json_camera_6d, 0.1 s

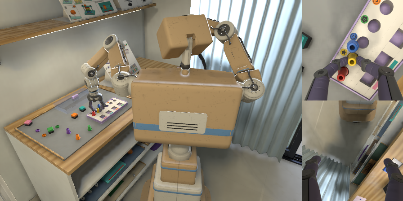R 254 -200 1275, 2 84 53, -99 -6 13, 126, tips 0 -74 146, 0 74 147. L -348 63 1368, -1 74 68, 100 -2 4, 11, tips 0 14 145, 0 -14 146. Base. Camera 1600, -2 -84 -54
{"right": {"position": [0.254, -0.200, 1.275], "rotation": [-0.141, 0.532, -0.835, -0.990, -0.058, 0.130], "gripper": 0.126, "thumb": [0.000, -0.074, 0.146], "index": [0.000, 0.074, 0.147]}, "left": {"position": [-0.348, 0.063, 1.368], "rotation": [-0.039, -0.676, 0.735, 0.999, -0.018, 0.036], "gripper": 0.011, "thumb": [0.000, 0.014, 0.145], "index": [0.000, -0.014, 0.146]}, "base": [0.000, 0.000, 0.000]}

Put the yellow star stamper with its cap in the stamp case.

{"right": {"position": [0.254, -0.200, 1.275], "rotation": [-0.140, 0.532, -0.835, -0.990, -0.058, 0.129], "gripper": 0.126, "thumb": [0.000, -0.074, 0.146], "index": [0.000, 0.074, 0.147]}, "left": {"position": [-0.347, 0.063, 1.368], "rotation": [-0.038, -0.677, 0.735, 0.999, -0.018, 0.036], "gripper": 0.000, "thumb": [0.000, 0.007, 0.142], "index": [0.000, -0.003, 0.142]}, "base": [0.000, 0.000, 0.000]}
